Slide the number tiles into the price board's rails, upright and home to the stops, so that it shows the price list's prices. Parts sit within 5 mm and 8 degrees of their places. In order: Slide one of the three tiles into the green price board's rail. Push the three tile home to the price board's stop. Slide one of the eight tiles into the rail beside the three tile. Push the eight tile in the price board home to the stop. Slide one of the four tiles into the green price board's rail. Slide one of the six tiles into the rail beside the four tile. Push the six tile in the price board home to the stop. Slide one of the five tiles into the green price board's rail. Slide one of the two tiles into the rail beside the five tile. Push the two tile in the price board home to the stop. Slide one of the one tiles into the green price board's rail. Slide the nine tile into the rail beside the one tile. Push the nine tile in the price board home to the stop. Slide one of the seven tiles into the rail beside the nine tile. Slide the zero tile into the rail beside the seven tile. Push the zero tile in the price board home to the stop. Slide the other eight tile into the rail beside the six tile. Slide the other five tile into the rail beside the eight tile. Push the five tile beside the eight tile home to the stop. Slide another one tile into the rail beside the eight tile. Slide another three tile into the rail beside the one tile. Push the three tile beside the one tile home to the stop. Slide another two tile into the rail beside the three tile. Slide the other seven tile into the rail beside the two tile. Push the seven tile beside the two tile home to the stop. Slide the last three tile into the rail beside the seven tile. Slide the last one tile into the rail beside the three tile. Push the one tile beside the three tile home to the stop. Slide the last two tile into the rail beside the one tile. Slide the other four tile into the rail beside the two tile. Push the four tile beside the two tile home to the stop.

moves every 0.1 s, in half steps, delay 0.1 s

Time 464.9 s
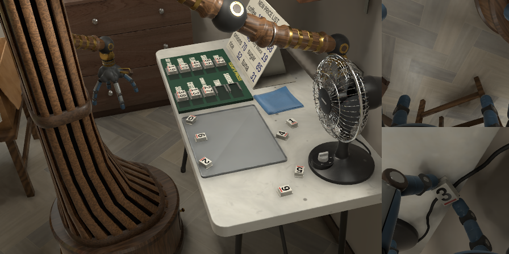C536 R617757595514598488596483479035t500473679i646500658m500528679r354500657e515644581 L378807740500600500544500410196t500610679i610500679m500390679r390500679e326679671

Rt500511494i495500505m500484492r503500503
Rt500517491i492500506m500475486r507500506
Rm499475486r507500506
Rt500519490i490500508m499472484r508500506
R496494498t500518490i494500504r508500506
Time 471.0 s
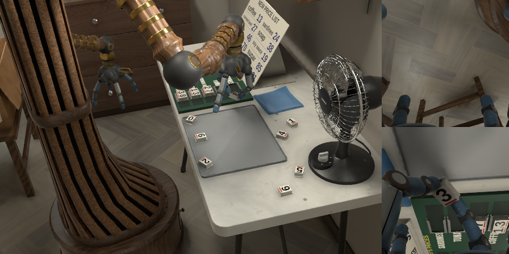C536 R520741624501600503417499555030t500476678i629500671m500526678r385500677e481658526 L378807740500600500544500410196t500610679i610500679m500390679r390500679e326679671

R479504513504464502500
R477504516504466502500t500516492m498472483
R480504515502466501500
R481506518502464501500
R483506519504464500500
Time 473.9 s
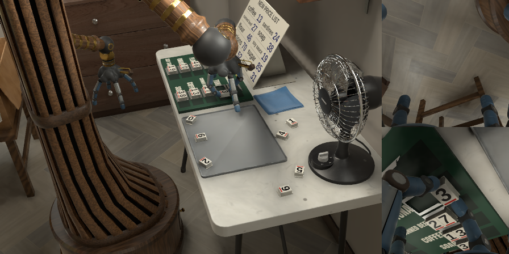C536 R512752646496600508406499467031t500475678i633500668m500525678r375500671e501651542 L378807741500600500544500410196t500610679i610500679m500390679r390500679e326679671

Ri506500495m499477487r487500491
Ri506500495
Ri506500495
Ri506500495
hold
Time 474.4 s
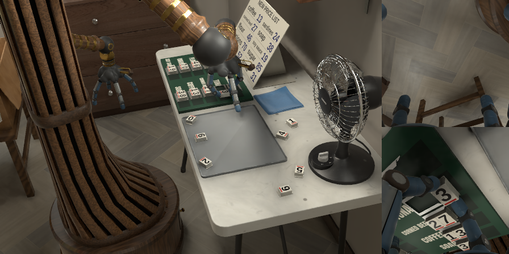C536 R512752646496600508406499467031t500475678i639500664m501525678r361500661e501651542 L378807741500600500544500410196t500610679i610500679m500390679r390500679e326679671

hold
R499502502
R499504502
R498506504
R497506501
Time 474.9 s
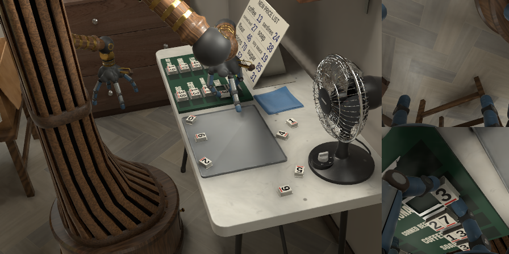C536 R512753646496600508406499467031t500475678i641500662m501525678r360500661e500651543 L378807740500600500544500410196t500610679i610500679m500390679r390500679e326679671

R497506501e492508503
R497506501
R498504499
hold
hold
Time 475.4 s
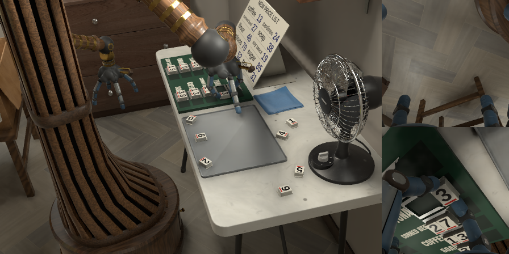C536 R512755647496600508406499467030t500475678i641500662m501525678r360500661e499652543 L378807740500600500544500410196t500610679i610500679m500390679r390500679e326679671

Rt500510495i505500496m499482491
Rt500503498i502500499m500494497
Rt500499500i499500501m500501500
Rt500499500
R497500501t500498500m500502500
Rt500498500m500502500
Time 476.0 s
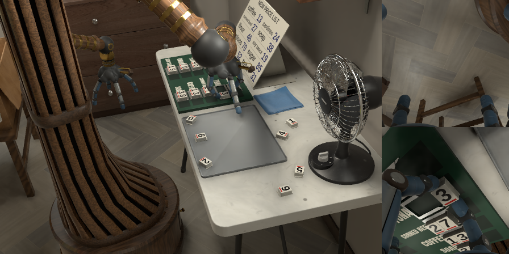C536 R512755646496600508406499467034t500473678i642500662m501527678r360500661e499652543 L378807741500600500544500410196t500610679i610500679m500390679r390500679e326679671

Rt500497500m500503500
hold
Rt500497500i502500498m500502500r497500499
Ri503500497m500502500r498500500
R498498499t500498501i504500496r498500500
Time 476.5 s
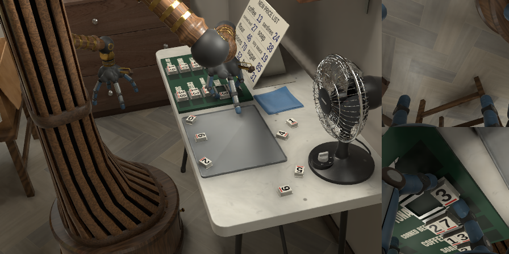C536 R512755647496600508406499467041t500470678i641500662m501530678r359500661e499652543 L378807741500600500544500410196t500610679i610500679m500390679r390500679e326679671

R498492499r497500498
R500484500
R500476500i503500497
R500472496
R504476482500502500500i503500497r499500499
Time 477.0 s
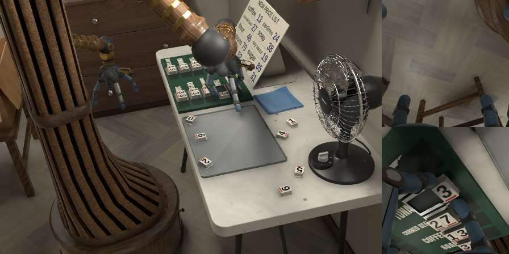C536 R512751647496600508406499467044t500468679i640500663m501532678r355500658e500651542 L378807741500600500544500410196t500610679i610500679m500390679r390500679e326679671

R512482464500504500500i503500497
R524486445497512501500i503500497
R534488432497522501500
R540488430497530501500i505500496
R544488436497534503500
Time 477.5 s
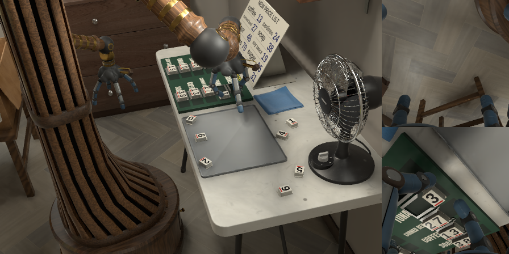C536 R517747635497600508403499477044t500468679i637500665m501532678r354500657e498647532 L378807741500600500544500410196t500610679i610500679m500390679r390500679e326679671

R547492444497536503500e476502470
R546494450496536500500i505500496
R543494458496536500500i505500496
R542494464496536500500
R542498464497536501500
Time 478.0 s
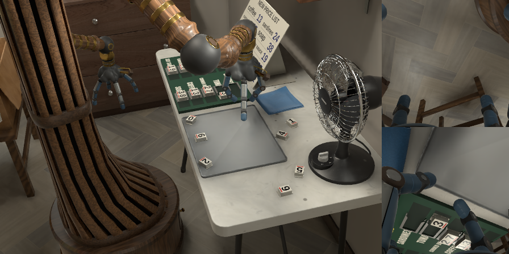C536 R531745619497600506401497515044t500468679i645500659m501532678r354500657e492647523 L378807740500600500544500410196t500610679i610500679m500390679r390500679e326679671

R540500463497534501500
R542500464496534500500i502500498
R543500467496536500500
R542502468496536498500
R543502473496536498500
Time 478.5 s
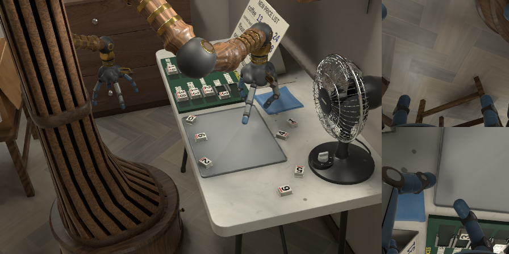C536 R542745610497600504410496544044t500468679i644500659m501532678r354500657e490649523 L378807740500600500544500410196t500610679i610500679m500390679r390500679e326679671

R542504475496536498500i503500497
R544506474496534498500
R546508475498534499500
R548508475498536499500
R550510476497536497500
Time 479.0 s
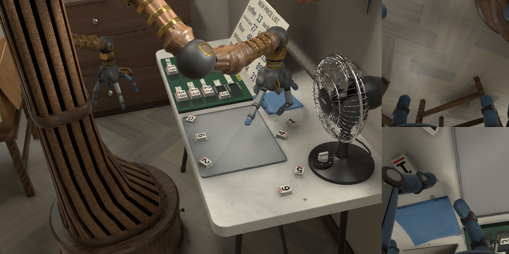C536 R556748602498600502433497575044t500468679i644500660m501532678r354500657e490652527 L378807740500600500544500410196t500610679i610500679m500390679r390500679e326679671

R551512479497532497500
R549516484496526498500
R542518488499522497500
R528516495499514497500
R516510498
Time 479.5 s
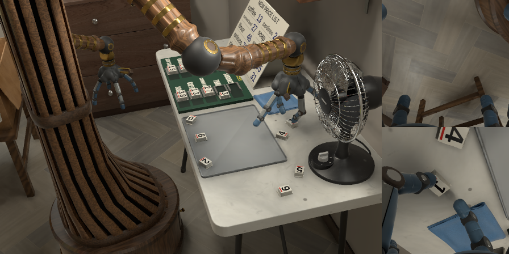C536 R569752597499600501454499589044t500468679i644500660m501532678r354500657e493653532 L378807740500600500544500410196t500610679i610500679m500390679r390500679e326679671

R506504501
hold
hold
hold
R498504499
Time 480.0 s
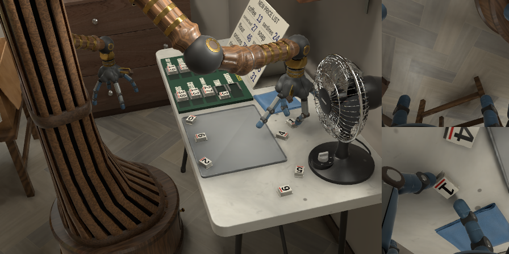C536 R571754597500600500456500590044t500468679i644500660m501532678r354500657e494653534 L378807740500600500544500410196t500610679i610500679m500390679r390500679e326679671

R500510500
R499514502
R499514502
R498514499
R498510499
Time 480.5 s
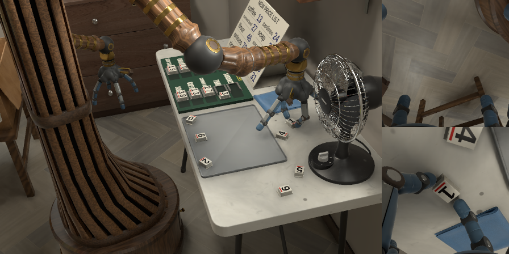C536 R572757597500600500456500590044t500468679i644500660m501532678r354500657e494654536 L378807740500600500544500410196t500610679i610500679m500390679r390500679e326679671

R497504501
R497500501
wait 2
Rt500503500i502500498m499498501
Rt500506500m499496501
hold
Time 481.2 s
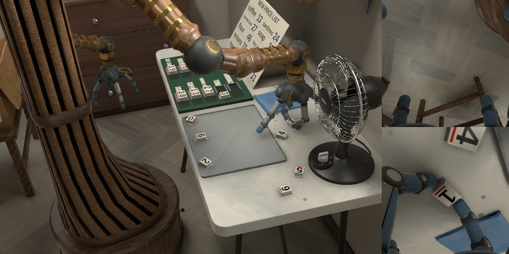C536 R572759597500600500456500590043t500469679i643500660m500532679r354500657e494654536 L378807740500600500544500410196t500610679i610500679m500390679r390500679e326679671

Rt500501499m500498499
Rt500508496i502500498m500488494r503500503
Rt500501500i503500497m500497500r500501500
Rt500506498i502500498m500491497r502500502
Rt500515493i499500500m500479489r504500503
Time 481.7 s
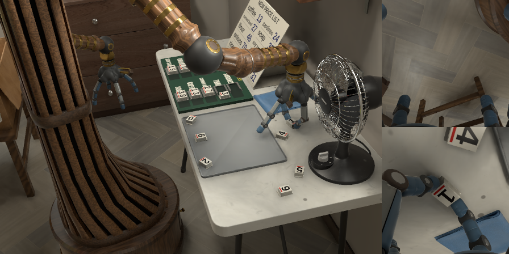C536 R572759597500600500456500590032t500474678i642500661m500526678r355500658e494654536 L378807740500600500544500410196t500610679i610500679m500390679r390500679e326679671

R497496501t500523487i496500503m500468480r507500506
R497490501t500518490i494500505m500474485r509500507
R498482499t500516492i495500504m500477488r508500506
R496476498t500513493i496500503m500480489r508500506
R495472502500502500500t500512494m500481491r508500505
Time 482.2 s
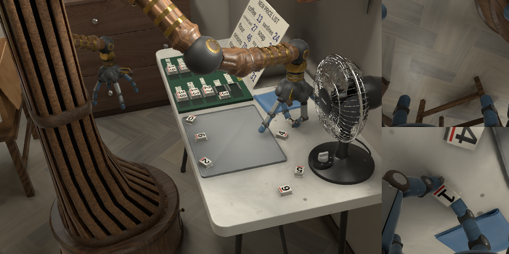C536 R572756597500600500456500590030t500476678i633500668m500525678r366500667e494653535 L378807740500600500544500410196t500610679i610500679m500390679r390500679e326679671

R490472509500510500500t500511494i497500502m500483491r508500505
R483474514500516500500t500511495m500484492r505500503
R473478521500524500500t500510495m500485492r506500503
R465480524500530500500m500485493r505500503
R459484528500534500500t500509495i499500501m500486493r505500503e479518502
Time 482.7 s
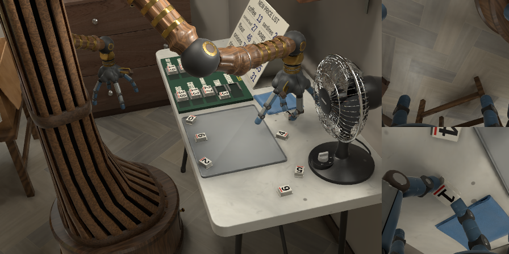C536 R567750600500600500470500596030t500475678i629500671m500525678r375500673e490656533 L378807740500600500544500410196t500610679i610500679m500390679r390500679e326679671

R458486530500536500500m500487494r505500502
R456488531499536502500t500509496i499500500r502500501
R456490531499536502500r502500500
R457492529500534500500t500510495m500485493r503500501
R457492527500534500500
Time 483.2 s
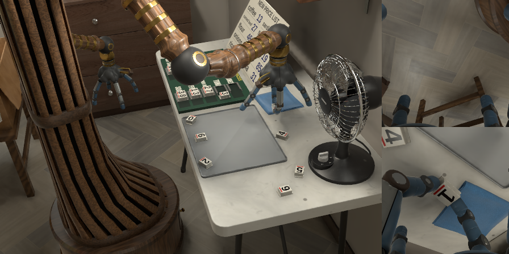C536 R556747609500600500505500600031t500475679i624500674m500525678r381500676e482663536 L378807740500600500544500410196t500610679i610500679m500390679r390500679e326679671

R459494528500536500500m500487494r503500501
R458496530499536502500t500509496
R457496529499536502500
R458496530500536500500t500508496m500488494
R458498530500534500500
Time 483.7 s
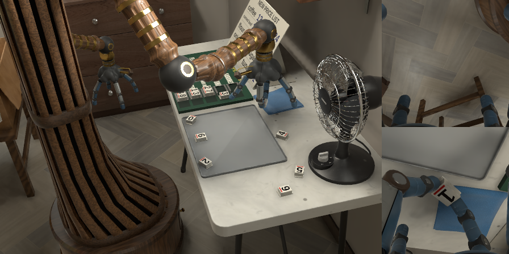C536 R545745616500600500539500592031t500475678i622500675m500526678r385500677e471672542 L378807740500600500544500410196t500610679i610500679m500390679r390500679e326679671

R458498530500534500500t500508496m500489495
R458498530500536500500
R457500529497536501500e466524528
R457502529497536501500
R457502529500534500500
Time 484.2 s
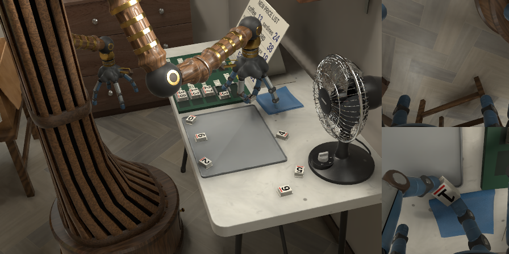C536 R535745624500600500566500575031t500475678i622500675m500526678r385500677e463678548 L378807741500600500544500410196t500610679i610500679m500390679r390500679e326679671

R457502527500534500500
R458502525500536500500
R459502528500536500500
R457506529500536500500
R457510527499534502500
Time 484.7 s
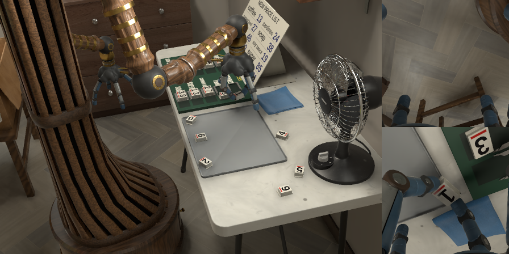C536 R523746632500600501587499549031t500475678i622500675m500526678r385500677e450684557 L378807741500600500544500410196t500610679i610500679m500390679r390500679e326679671

R463512525499532502500
R469514521498526499500e491502505
R475516517500518500500t500507497m501490495e507496488
R485518509500510500500
R496516500
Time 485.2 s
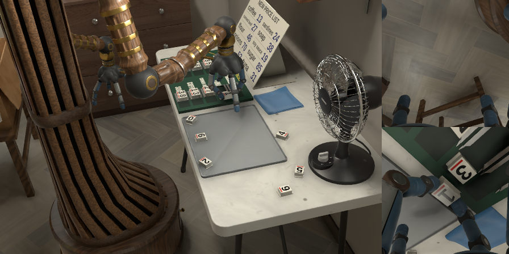C536 R514750638500600500597500523031t500475678i622500675m500526678r385500677e445686561 L378807741500600500544500410196t500610679i610500679m500390679r390500679e326679671

R498510499
Rm499491496
hold
hold
Ri507500496r489500493
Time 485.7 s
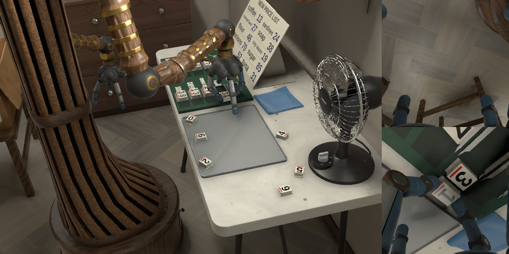C536 R514753639500600500598500521031t500475679i622500675m500526678r385500677e445686560 L378807741500600500544500410196t500610679i610500679m500390679r390500679e326679671

Rr487500493
Ri507500495m501490496r487500492
Ri507500495r487500491
Ri507500495r489500492
Ri507500495m500490495r489500492
